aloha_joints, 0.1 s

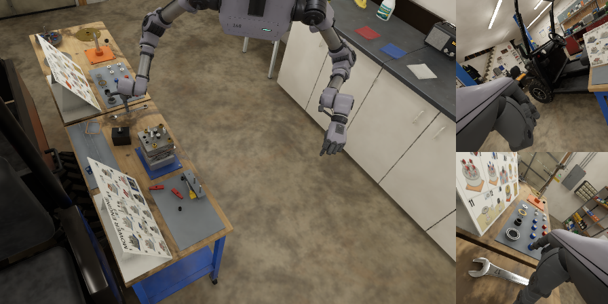R joints -32 43 88 28 -91 159, 97 -600 65, 0 0 -100, -91 -41 0, 70, tips 15 -12 123, 26 103 125, 5 44 74, -11 40 66, -27 38 59. L joints -24 41 123 23 -36 23, 436 359 270, 32 -14 -94, -94 9 -34, 0, tips 21 -44 80, 20 -47 125, 5 -44 74, -11 -40 66, -27 -37 60. Torso joints 671. Base. Camera 1278 -36 1256, -62 0 -78, -11 99 9
[-0.427, 0.716, 2.150, 0.405, -0.624, 0.405, 0.00, 0.021, -0.044, 0.080, 0.020, -0.047, 0.125, 0.005, -0.044, 0.074, -0.011, -0.040, 0.066, -0.027, -0.037, 0.060, -0.551, 0.742, 1.538, 0.492, -1.592, 2.766, 0.73, 0.015, -0.012, 0.123, 0.026, 0.103, 0.125, 0.005, 0.044, 0.074, -0.011, 0.040, 0.066, -0.027, 0.038, 0.059, 0.671, 0.000, 0.000, 0.000]

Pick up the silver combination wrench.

[-0.427, 0.718, 2.150, 0.405, -0.623, 0.406, 0.00, 0.021, -0.045, 0.081, 0.021, -0.047, 0.125, 0.005, -0.044, 0.074, -0.011, -0.040, 0.066, -0.027, -0.037, 0.060, -0.537, 0.726, 1.517, 0.476, -1.588, 2.754, 0.65, 0.015, -0.005, 0.124, 0.025, 0.098, 0.125, 0.005, 0.043, 0.074, -0.011, 0.040, 0.066, -0.027, 0.038, 0.059, 0.671, 0.000, 0.000, 0.000]
